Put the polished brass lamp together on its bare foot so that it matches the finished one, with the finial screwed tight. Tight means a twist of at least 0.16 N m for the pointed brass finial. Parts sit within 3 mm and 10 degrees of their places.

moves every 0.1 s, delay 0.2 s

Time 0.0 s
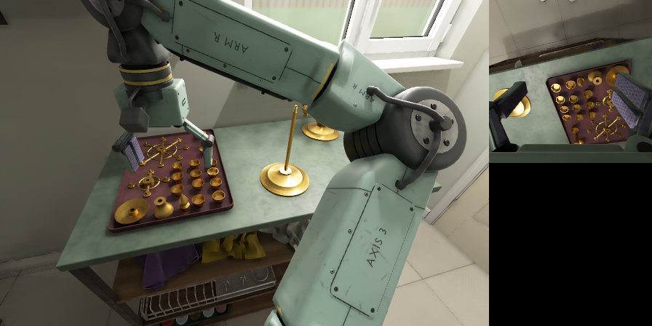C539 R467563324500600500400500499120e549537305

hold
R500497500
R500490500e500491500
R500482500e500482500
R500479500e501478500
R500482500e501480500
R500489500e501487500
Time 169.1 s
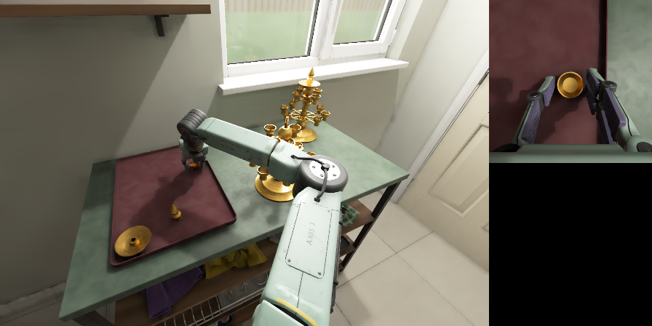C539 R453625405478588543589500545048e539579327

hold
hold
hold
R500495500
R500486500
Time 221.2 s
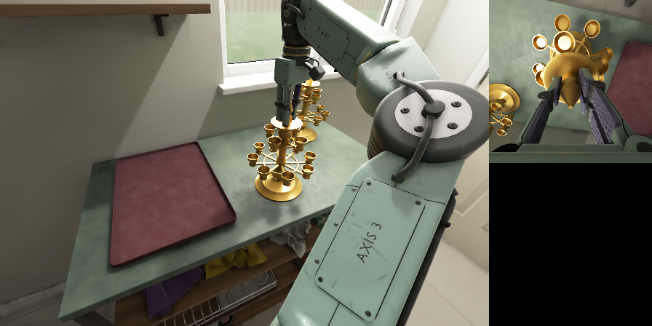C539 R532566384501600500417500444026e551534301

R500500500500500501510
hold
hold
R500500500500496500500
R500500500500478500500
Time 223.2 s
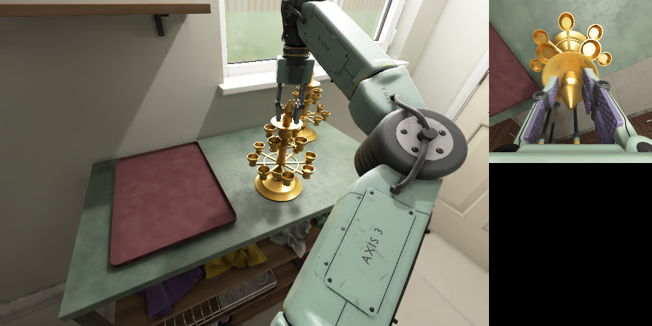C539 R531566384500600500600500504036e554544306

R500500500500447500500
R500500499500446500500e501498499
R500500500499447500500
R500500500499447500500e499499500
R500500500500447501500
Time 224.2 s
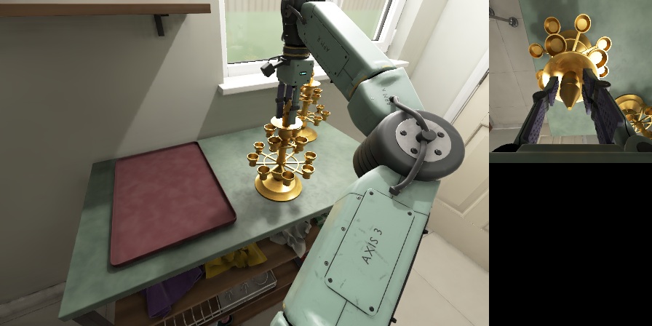C539 R532566384500600500457500590036e554545307

R500500500500469500500
R500500500500489500500
R500500500500498500500
hold
R500500500500500500479
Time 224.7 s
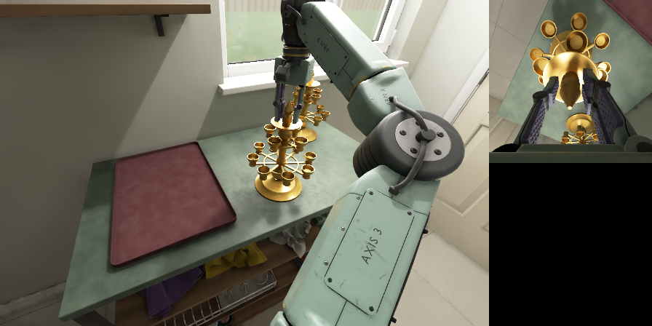C539 R532566384500600500415501553036e554545307

hold
hold
hold
hold
hold
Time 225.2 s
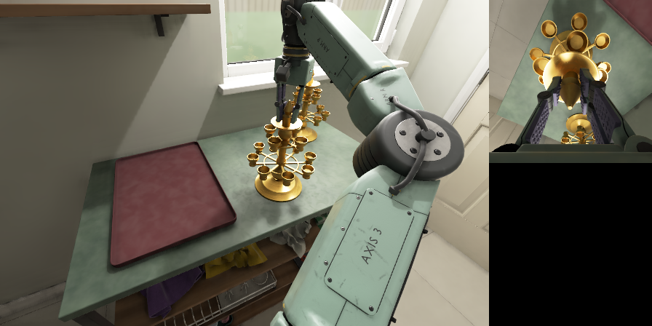C539 R532566384500600500415501553027e554545307

R500500500500504500500
R500500500500523500500
R500500500500543500500
R500500501500552499500
R500500501500555499500
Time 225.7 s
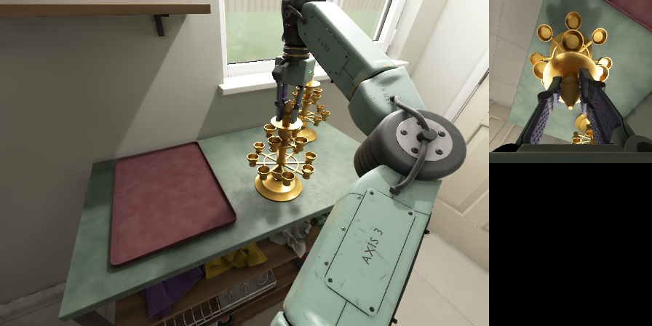C539 R532566384500600500436500577026e554544306

R499500501500554500500
R500500501500554500500
R500500501500554499500
R500500501500555499500
R499500501501556499500
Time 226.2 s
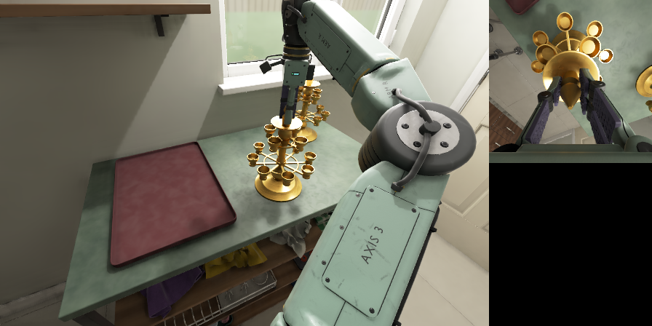C539 R532566384500600499521501598026e553541305

R500500501501554500500e497489494
R500500501501554500500
R500500501501556499500e498495498
R500500501500556499500e499500501
R500500501500552499500
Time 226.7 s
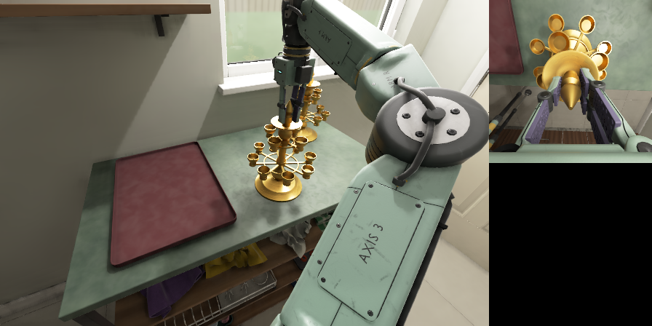C539 R532566384500600499597500525026e552536302

R500500501501533499500
R500500500501513499500
R500500500
hold
R500500500500501501540
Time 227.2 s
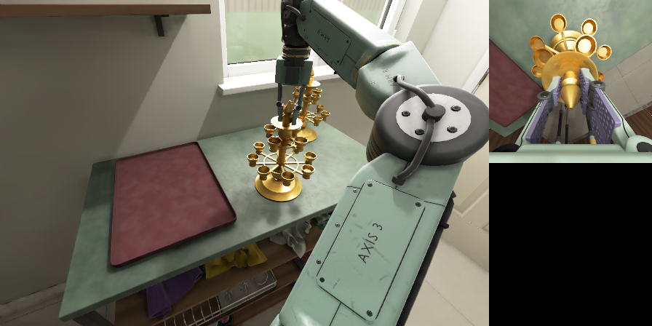C539 R532566384501600500597499476026e552536302

R500500500500501501540
R500500500500501500540
R500500500500500500537
hold
hold
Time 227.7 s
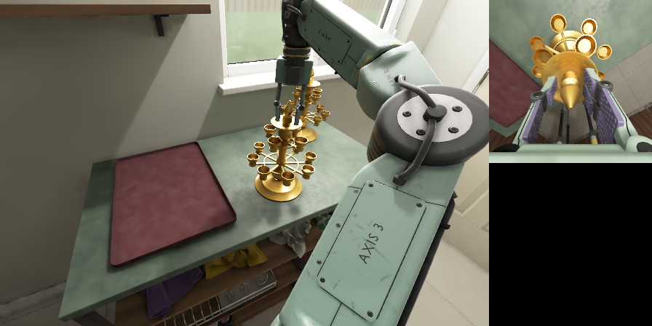C539 R532566384500600500597500475045e552536302

hold
hold
R500499499
R498496491502500499500e509501492
R495493481505500498500e520503483
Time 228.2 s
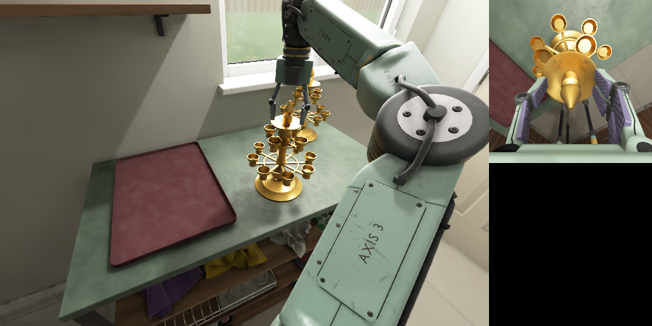C539 R532566384500600500597500476070e552536302

R493494469509500498500e531507472
R491495461511500498500e534504461
R490497455510500498500e530500456
R489498453507500499500e525505464
R489500452505500499500e523513472
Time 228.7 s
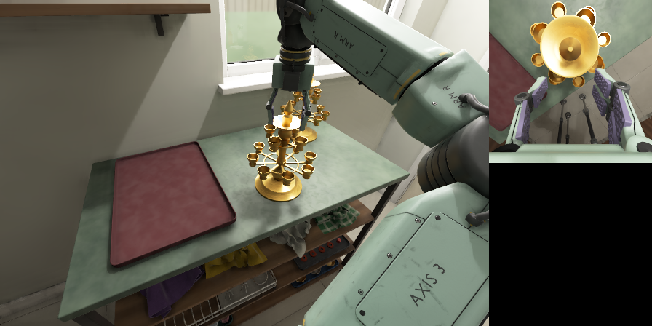C539 R528563369504599514597500475070e563537289

R491500455504500499500e518510474
R492500463502500500500e512505479
R493500472501500500500e509507489
R497501487e505507498
R499501496
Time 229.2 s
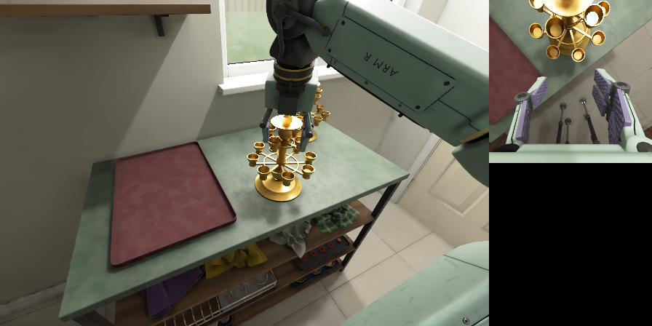C539 R523563347507597524597500475070e574541273

hold
hold
hold
hold
hold
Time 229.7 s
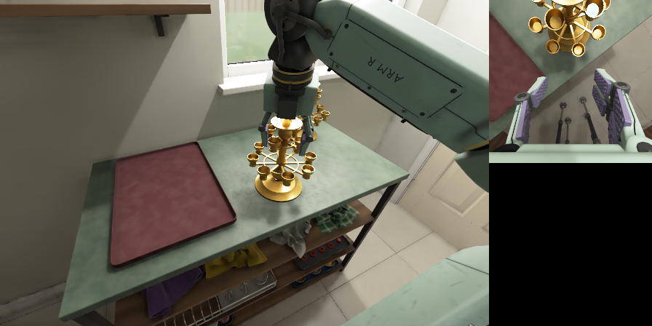C539 R522563344507597524597500475070e576542272

hold
hold
hold
hold
hold
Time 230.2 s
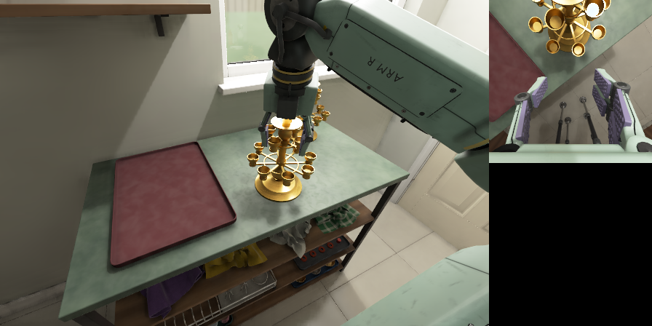C539 R522563344506597524597500475070e576542272

done
